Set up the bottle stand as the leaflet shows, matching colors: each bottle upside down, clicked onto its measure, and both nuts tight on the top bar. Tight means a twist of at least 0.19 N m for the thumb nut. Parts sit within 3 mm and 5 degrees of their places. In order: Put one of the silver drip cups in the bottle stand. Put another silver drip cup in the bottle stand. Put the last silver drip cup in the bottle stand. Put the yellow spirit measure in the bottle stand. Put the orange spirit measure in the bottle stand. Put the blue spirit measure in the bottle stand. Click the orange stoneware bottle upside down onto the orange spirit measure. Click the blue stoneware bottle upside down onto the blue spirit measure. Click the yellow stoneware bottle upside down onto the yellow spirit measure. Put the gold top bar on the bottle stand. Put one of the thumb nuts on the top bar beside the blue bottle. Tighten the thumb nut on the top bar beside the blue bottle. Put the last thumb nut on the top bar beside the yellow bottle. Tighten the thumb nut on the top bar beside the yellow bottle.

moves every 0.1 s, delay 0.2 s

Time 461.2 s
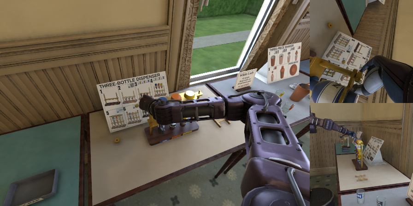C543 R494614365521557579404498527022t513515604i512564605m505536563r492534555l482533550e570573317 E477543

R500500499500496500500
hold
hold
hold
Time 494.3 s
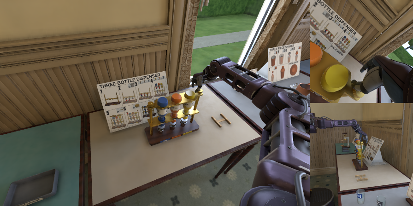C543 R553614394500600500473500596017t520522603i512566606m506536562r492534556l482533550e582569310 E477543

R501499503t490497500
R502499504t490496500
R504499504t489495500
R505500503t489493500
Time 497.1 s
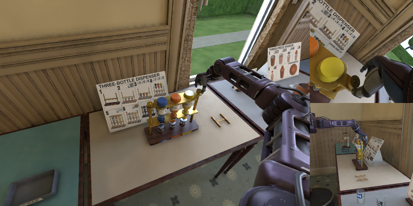C543 R557614394500600500472500596029t510509604i512566606m506536562r492534556l482533550e583569309 E477543

Rt510510500
hold
Rt509511499
R495499500t510511499
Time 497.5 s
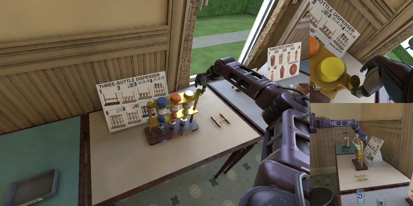C543 R557614394500600500472500596030t512509605i512566606m506536562r492534556l482533550e583569309 E477543

R494499499t510512499
R493499499
R492499499
R492499500t509513499
R492500501
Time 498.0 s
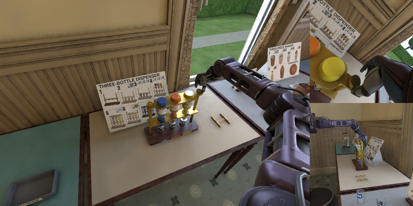C543 R557614394500600500472500596029t513509605i512566606m506536562r492534556l482533550e583569308 E477543

R493500502t505515498
R494500503t501515498
R496499503
R497499502t495511498
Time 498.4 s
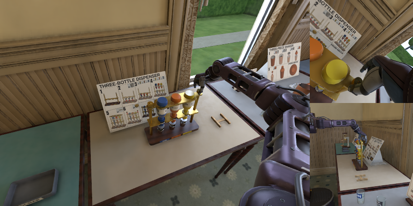C543 R555614393500600500472500596028t521511605i512566606m506536562r492534556l482533550e584569309 E477543

R498499502t493508499
R498500502t491505499
R499500503t492502500
R499499503t490501500
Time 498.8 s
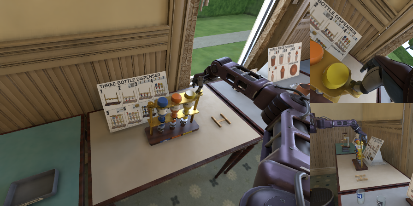C543 R554614394500600500473500596019t522519603i512566606m506536562r492534556l482533550e583569309 E477543

R500499504t489500500
R500500504t488500500
R501500504t487500499
R503500505t487501499
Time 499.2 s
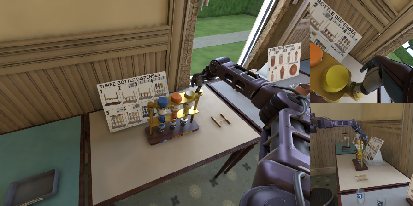C543 R553614395500600500473500596022t519517604i512566606m506536562r492534556l482533550e582570310 E477543

R504500505t487501499
R505500505t486502499
R506500504t485502499
R508500504t484502498
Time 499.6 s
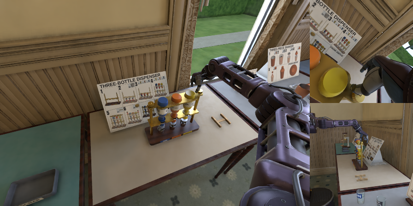C543 R552614396500600500473500596026t517513604i512566606m506536562r492534556l482533550e581570312 E477543

R509500503
R510500501t484496498
R509501499t487491499
R507500497t493488500
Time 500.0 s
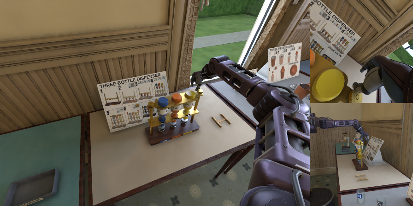C543 R553614398499600500473500596018t512521603i512566606m506536562r492534556l482533550e580570312 E477543

R504500497t498487501
R503499497t502490501
R503499498t505494501
R503499497t508496501
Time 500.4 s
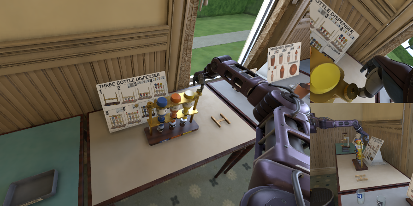C543 R555614398500600500473500596026t499513603i512566606m506536562r492534556l482533550e579570312 E477543

R502499496t510499501
R501499495t510500501
R500498495t510501501
R499498495t510501501
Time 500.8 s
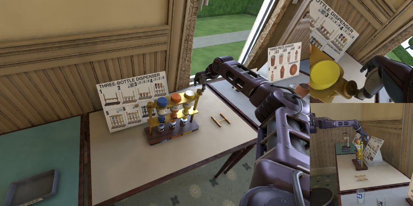C543 R557614397500600500473500596031t505508604i512566606m506536562r492534556l482533550e580570311 E477543

R498498495t510502501
R497499495t510502501
R496499495
R495499495t510502500
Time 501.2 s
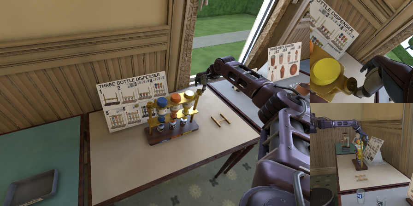C543 R558614396500600500473500596029t509510604i512566606m506536562r492534556l482533550e581570310 E477543

R495499495t510502500
R494499495t511503500
R494499496t511504500
R493499497
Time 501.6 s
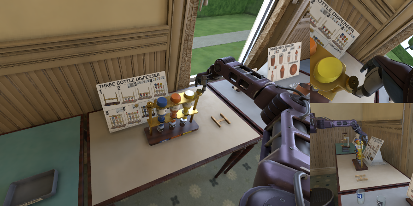C543 R558614395500600500472500596029t510509605i512566606m506536562r492534556l482533550e582569309 E477543

R493499498t509507499
R494499499t507509499
R495499500t504510499
R495499500t501511499
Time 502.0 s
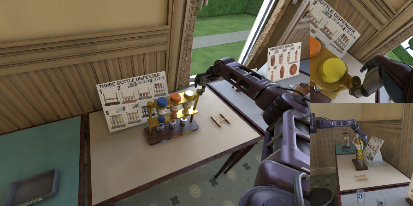C543 R556614394500600500472500596032t516506605i512566606m506536562r492534556l482533550e583569309 E477543

R495499501t499511499
R495500501t498512499
R495499502t497512499
R495499502t496513499
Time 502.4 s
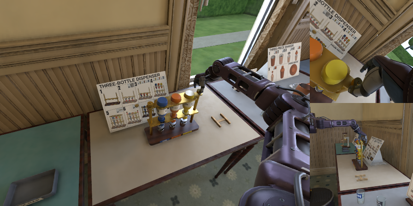C543 R555614393500600500473500596031t519508604i512566606m506536562r492534556l482533550e584569309 E477543

R496499503t495513499
R496499504t495513499
R497499505t494513499
R498499505t493513499
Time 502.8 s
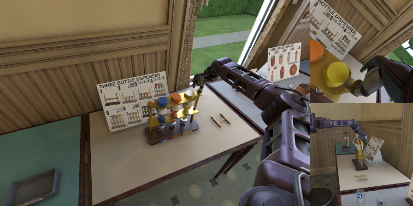C543 R554614393500600500473500596029t518510604i512566606m506536562r492534556l482533550e583570309 E477543

R499500505t492513499
R500500505t490511498
R502500505t489508498
R503500504t489504499
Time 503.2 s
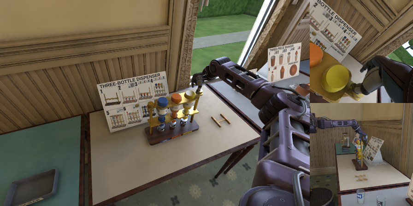C543 R553614395500600500473500596023t518516605i512566606m506536562r492534556l482533550e582570310 E477543

R503499504t488500499
R503499503t489495500
R504499502t491492500
R504500502t493489501
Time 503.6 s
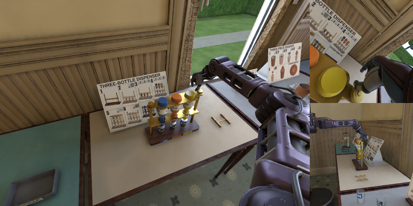C543 R553614396499600500473500596014t513525603i512566606m506536562r492534556l482533550e581570311 E477543

R505500501t495487501
R505500500t497485501
R505500499t499484501
R505500498t500483500
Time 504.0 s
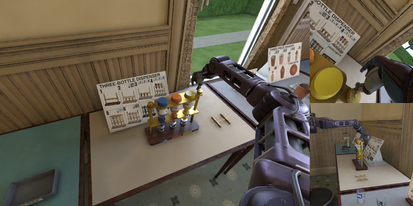C543 R554614398500600500473500596016t508523603i512566606m506536562r492534556l482533550e579570312 E477543

R505500496t501482500
R506500495t502481500
R505500494t503480500
R504500493t505479500
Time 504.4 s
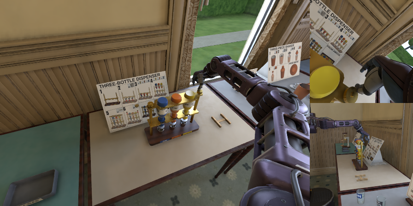C543 R555614398500600500473500596019t508520603i512566606m506536562r492534556l482533550e579570311 E477543

R502500493t508481500
R500499494t510488500
R499499495t508498501
R500500496t506504501
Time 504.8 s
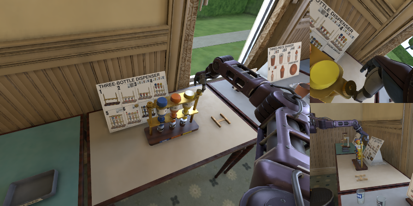C543 R557614397500600500472500596038t508501603i512566606m506536562r492534556l482533550e580570311 E477543

R500500496t504508501
R499500496t503510501e503495499
R499500496t502511500e503496498
R498499496t502512500
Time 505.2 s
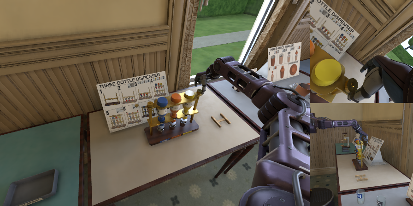C543 R557614396500600500473500596040t514499604i512566606m506536562r492534556l482533550e582570310 E477543

R497500496t502513500
R496499497t502512500
Rt503512500
Rt503512499
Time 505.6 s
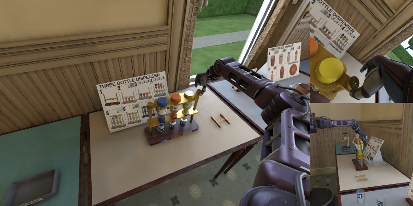C543 R557614395500600500473500596033t513505604i512566606m506536562r492534556l482533550e583569309 E477543

Rt504512499
Rt504512499
Rt504513499
hold
Rt504514499
Rt505514499
R496499501t505515499
R495499500
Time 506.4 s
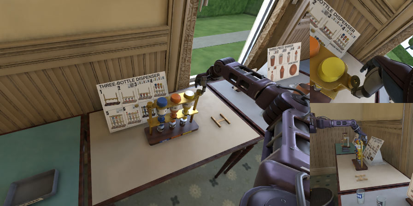C543 R557614394500600500473500596030t512509604i512566606m506536562r492534556l482533550e583569309 E477543

R494500500t505515499
R493500500t506515499
R492499501
R491499501
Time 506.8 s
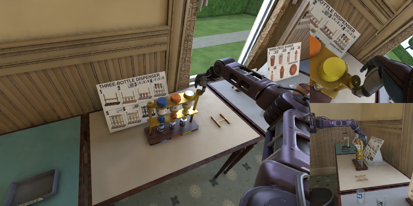C543 R557614393500600500473500596028t510511604i512566606m506536562r492534556l482533550e583569309 E477543

R491499502t508514499
R491499502t509515498
R491499503
R491500504t509516498
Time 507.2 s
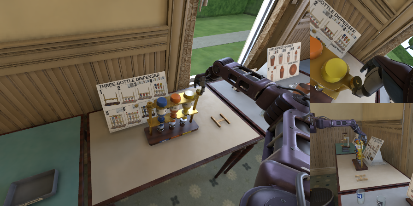C543 R556614393500600500473500596029t510510605i512566606m506536562r492534556l482533550e583569309 E477543

R492500505t508517498
R493499506t506519498
R494499506
R493499507t504520498
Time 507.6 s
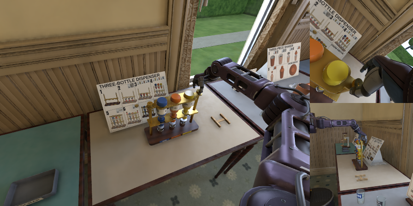C543 R554614394500600500473501596031t515507605i512566606m506536562r492534556l482533550e583569310 E477543

R493500507t503522497
R494500508
R499501506t496513498
R501500503t495503500
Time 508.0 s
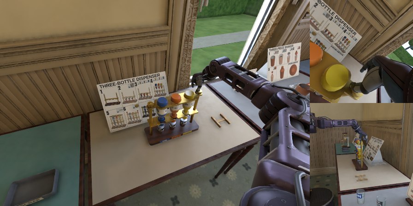C543 R553614395500600500472500596018t521521604i512566606m506536562r492534556l482533550e582569310 E477543

R501498502t495490502
R501498502t495485502
R501499502t494483502
R503500501t494483501
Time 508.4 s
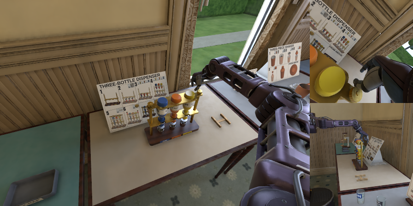C543 R553614397500600500473500596013t517526603i512566606m506536562r492534556l482533550e580570311 E477543

R505500500t493483500
R507500499t492483500
R509500498t491483499
R510500497t489483499
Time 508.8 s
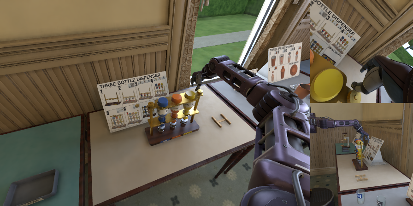C543 R553614398499600500473500596020t517518604i512566606m506536562r492534556l482533550e580570312 E477543

R510500496t487482499
R511501495t484481499
R512501494t482480498
R513501493t481479498
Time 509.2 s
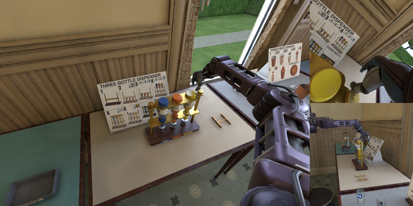C543 R555614398499600500473500596021t520517604i512566606m506536562r492534556l482533550e580570312 E477543

R513501492t479478497
R512503491t478475497
R512503491t476473496
R512504490t476472496
